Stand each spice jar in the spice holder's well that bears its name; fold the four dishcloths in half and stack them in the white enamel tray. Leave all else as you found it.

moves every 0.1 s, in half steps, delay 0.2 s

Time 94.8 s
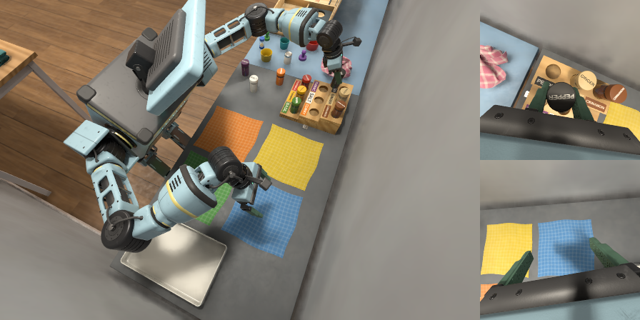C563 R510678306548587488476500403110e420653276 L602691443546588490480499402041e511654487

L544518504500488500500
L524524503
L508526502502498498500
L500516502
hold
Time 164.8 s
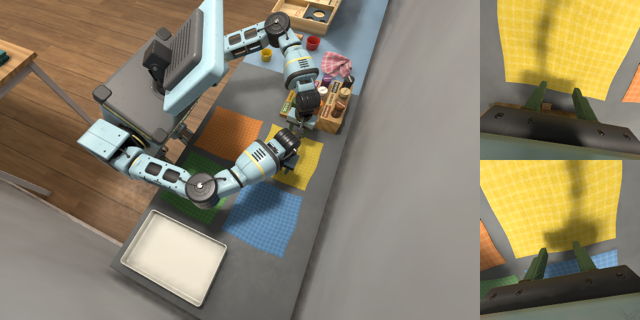C563 R529722350500600500589500455049e464671309 L552723392500600500411500546050e528648463

R500522500 L500524500
R500512500
L500502500
hold
hold
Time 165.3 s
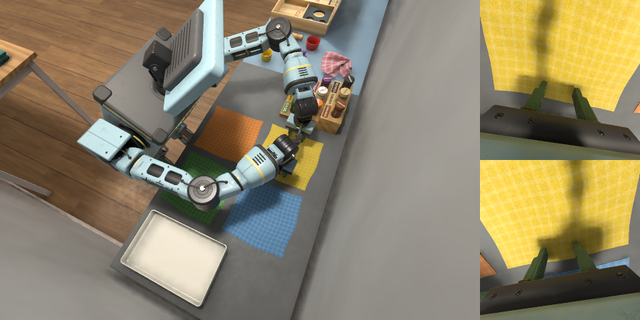C563 R530730349500600500589500454049e464675309 L552731392500600500411500546050e529651462

R500502500 L500502500
R500504500 L500504500
R500506500 L500506500
R500506500 L500508500
R500508500 L500508500
R500508500 L500510500
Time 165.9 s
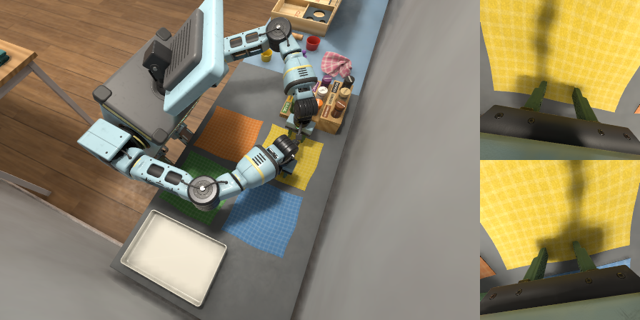C563 R530731349500600500589500454049e464676309 L552731392500600500411500546050e529651461

R500510500 L500508500
hold
R500508500500500500494 L500508500500500500492
hold
hold
hold
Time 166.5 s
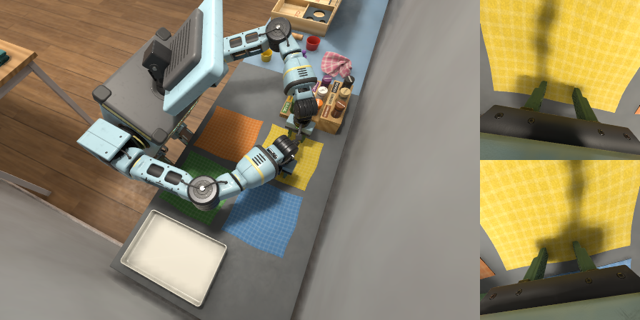C563 R529731350500600500589500454045e464676309 L552731392500600500411500546048e529651461

R502506500500500500494 L502506500500500500496
hold
R502508498
L502508500
R500508500500500500495 L502508500500500500493
hold
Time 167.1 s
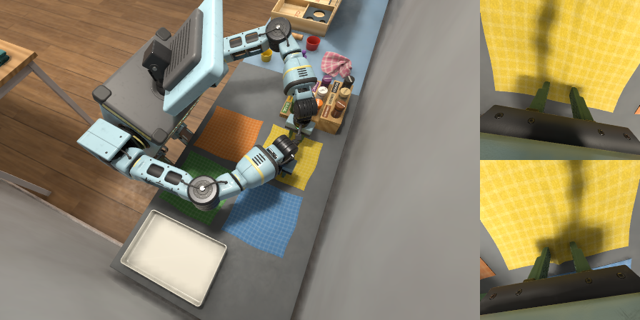C563 R529731350500600500589500454038e464676309 L552731392500600500411500546039e529651461

hold
R502508498
R502506498500500500494 L502508502500500500495
hold
R502508500 L502506500
hold
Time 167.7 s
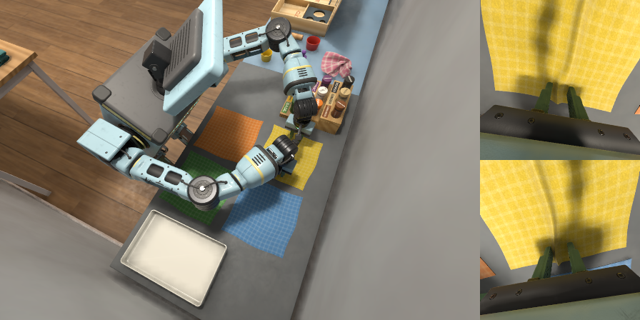C563 R529731350500600500589500454029e464676309 L552731392500600500411500546029e529651461

R500508498500500500494 L502508500500500500494
hold
hold
hold
R502508498500500502495 L502508502500500500494
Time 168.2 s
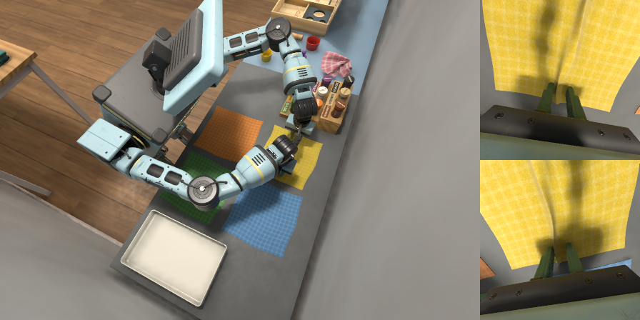C563 R529731350500600500589500454024e464676309 L552731392500600500411500546024e529651461

hold
R502508500500500500500
hold
R500508498500500500494 L502508500500500500495
hold
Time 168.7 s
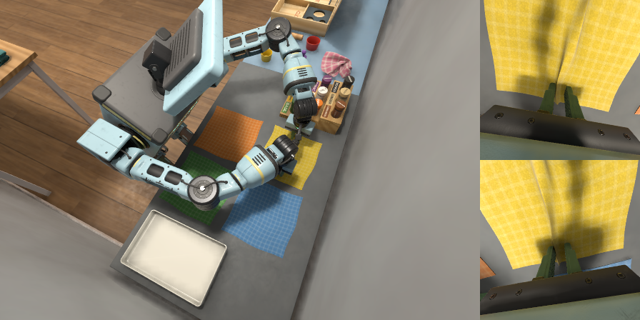C563 R529731350500600500589500454019e464676309 L552731392500600500411500546018e529651461

hold
hold
R502508500500500500495 L502506502500500500494
hold
R502508498 L500508500
hold
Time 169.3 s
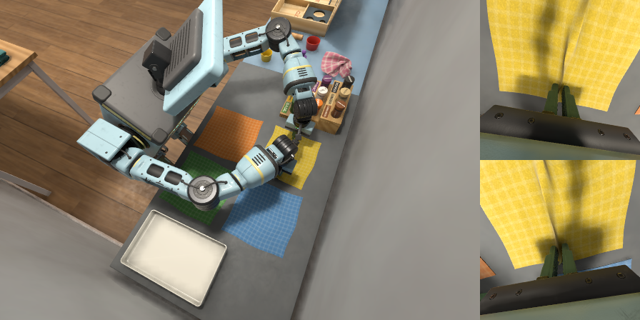C563 R529731350500600500589500454010e464676309 L552731392501600500411501546008e529651462

R502508498500500500497 L500508500502500502497
R502508498500500500497
L500508502500500500504
hold
R502506498 L500508502500500502495
hold
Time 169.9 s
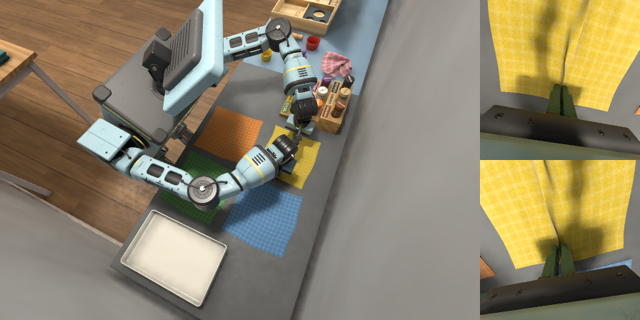C563 R529731350500600500589500454007e464676309 L552731392501600500411501546003e529651461

R502508498
hold
L500510502
hold
L500508502
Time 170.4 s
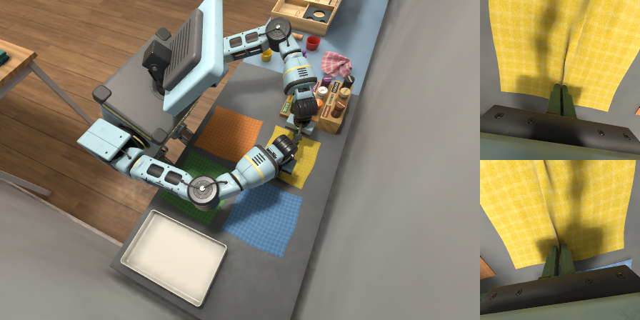C563 R529731350500600500589500454006e464676309 L552731392500600500411501546002e529651461

hold
hold
hold
hold
L500510502
hold
L500508502
hold
hold
hold
hold
hold
L500510502
hold
L500508502
hold
hold
hold
hold
hold
hold
L500510502
hold
L500508502
hold
hold
hold
hold
hold
L500510502
hold
L500508502
hold
hold
hold
hold
hold
hold
L500510502
hold
L500508502
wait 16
R502502500
hold
R502502500500500500495
hold
hold
hold
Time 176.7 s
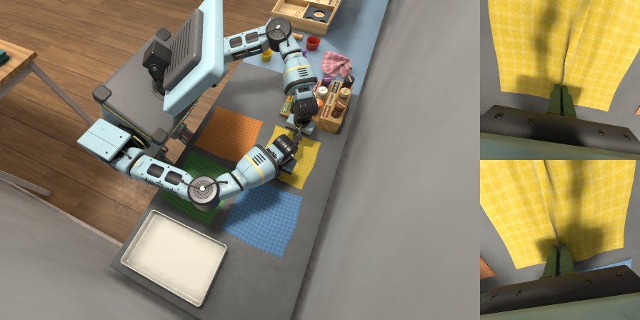C563 R529731350500600500589500454002e464676309 L552731392500600500411500546002e529651461

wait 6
R502500500500500500515
R502500500500500500505
hold
R500502500500500500495
hold
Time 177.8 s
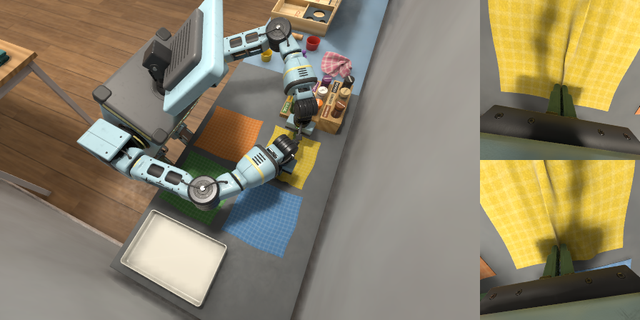C563 R529731350500600500589500454004e464676309 L552731392500600500411500546002e529651461

hold
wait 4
R500494498 L500498502
R500484498 L500486502
R500470498 L498470500
R500458498 L498458500
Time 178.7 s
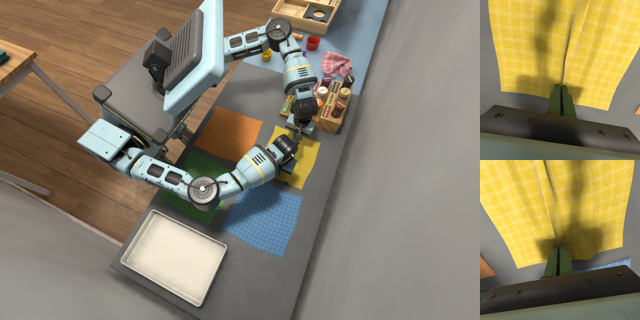C563 R529730350500600500589500454002e464675309 L552730392500600500411500546002e529651462

R500452498 L500452500
R502452500 L502450500
R500452500 L500450500
R500450500 L500450500
R500450500 L500450500
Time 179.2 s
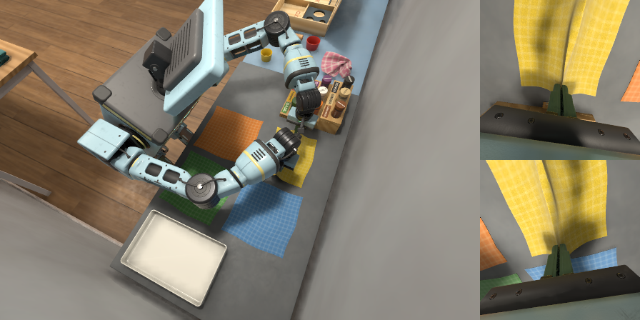C563 R529717349500600500589500454002e464669309 L552717392500600500411500546002e527645463

R502450502e498466506 L500448500
R502450500 L500450500
R500450500 L500450500
R500456500 L500456500
R500460498 L500460500
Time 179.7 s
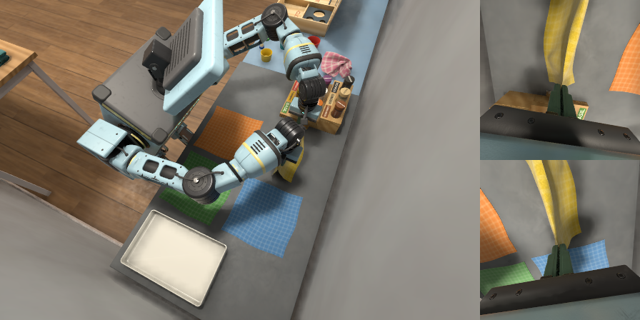C563 R530704350500600500589500454002e464661311 L552704392500600500411500546002e525639464

R500468500 L500470500
R500478500 L500478500
R500488500 L500488500
hold
hold
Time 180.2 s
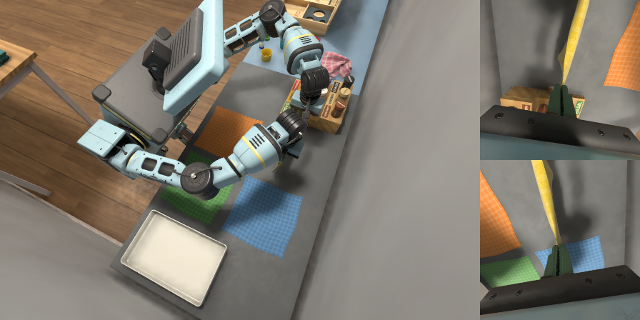C563 R530696349500600500589500454002e464657312 L552696392500600500411500546002e524636464

hold
hold
hold
hold
hold
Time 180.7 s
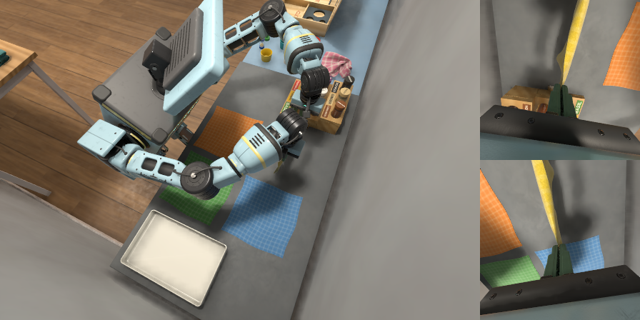C563 R530696349500600500589500454002e464657312 L552696392500600500411500546002e524636464

hold
hold
hold
hold
hold
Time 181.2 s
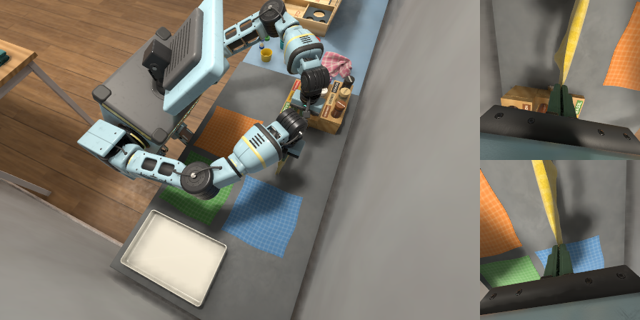C563 R530696349500600500589500454002e464657312 L552696392500600500411500546002e524636464

hold
hold
hold
hold
hold
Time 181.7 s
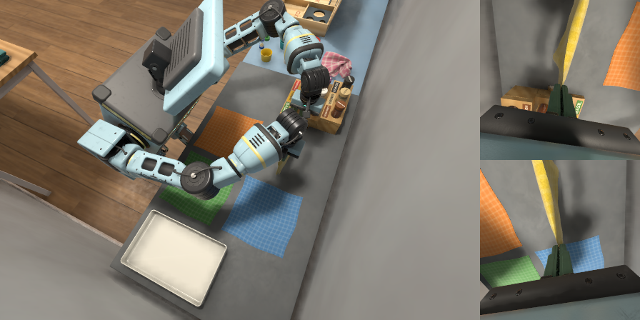C563 R530696349500600500589500454002e464657312 L552696392500600500411500546002e524636464

hold
hold
hold
hold
hold
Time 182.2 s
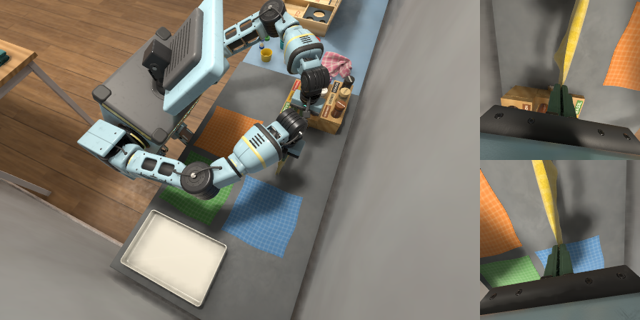C563 R530696349500600500589500454002e464657312 L552696392500600500411500546002e524636464

R496498504500504498500 L502498498500504498500e502508502
R492494506498508496500 L504494498498510496500e500504504
R488490507496514494500 L506490498496514494500
R483488511496518494500 L508484496494518492500
R481488513494518494500 L508484496494520490500
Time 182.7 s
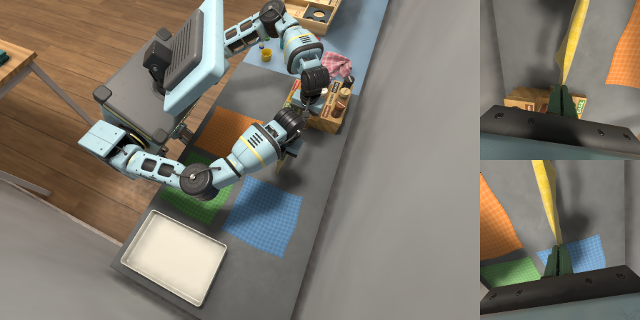C563 R528695350502600499587497450002e464657311 L553695392502600499413502550002e524637464

R483488513494518492500e492482492 L508484494494520490500
R483488513494520492500 L508484494494518492500
R483488513494520492500 L506486494494518492500
R483488513492518494500 L506486494492518494500
R485486513492518494500 L506486494492518494500
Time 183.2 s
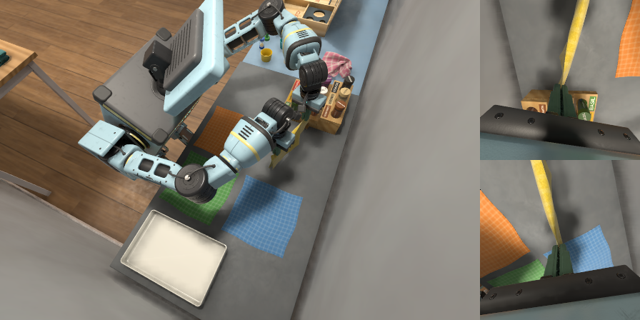C563 R523692354510599492575488435002e461653308 L555691390510599492425513565002e523636467

R485486515492518494500 L506486494492518492500
R485486515492518494500e496472510 L506486492492518492500
R485486517492518494500e493460514 L506486492492518494500
R485488517492518494500e495466516 L504486492492518494500
R489492514494514496500 L502490494494514496500
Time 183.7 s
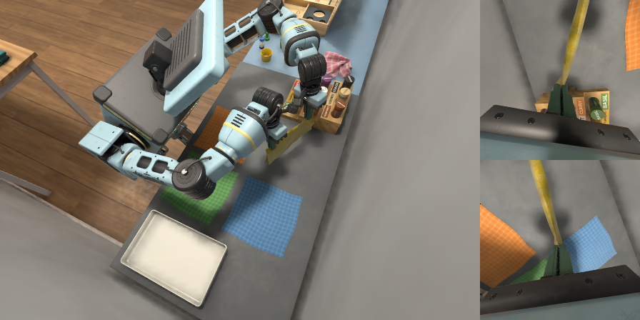C563 R519688358514598483562478425002e461647311 L557687389514598483438522576002e522636470

R494494508496508498500 L502494496496510498500
hold
R498498500500502500500
hold
R500500500
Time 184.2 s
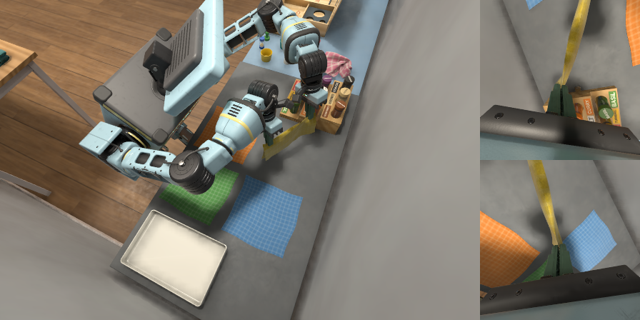C563 R518686360515597479556474421002e460644313 L557685388515597479445526579002e522637472

hold
hold
B500499494
B500498481
B499497465
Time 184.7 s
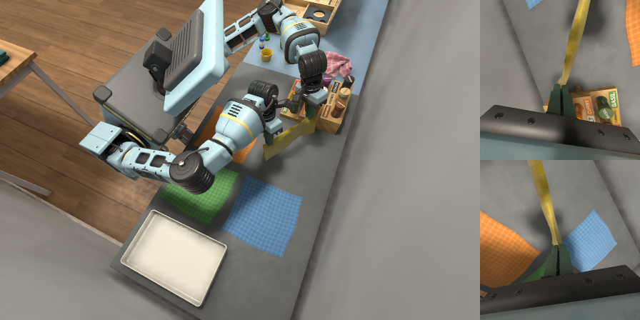C563 R517686360514597479555474421002e461644313 L557685388515597479445526579002e522637472

B499496452
B499495440
B499494433
B498494429
B498494430
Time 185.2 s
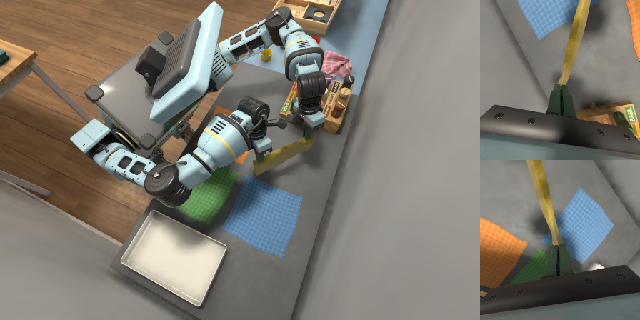C563 R505686337510597476539474412002e439644301 L549685356511597477461526589002e531637445

B499494433
B499495442
B499496453
B499497466
B500498482
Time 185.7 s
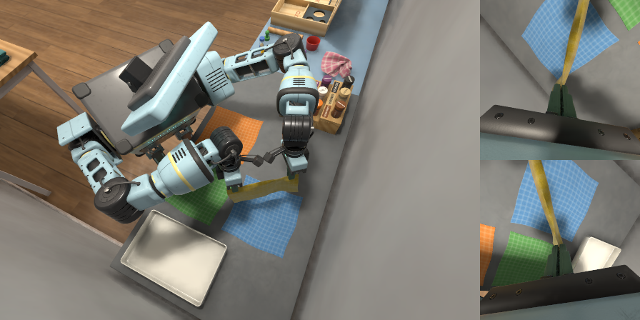C563 R483686313504597475518474405002e412644293 L531685321505597475483525595002e534637412

hold
B500500499
B500500498
B500500495
B500499494
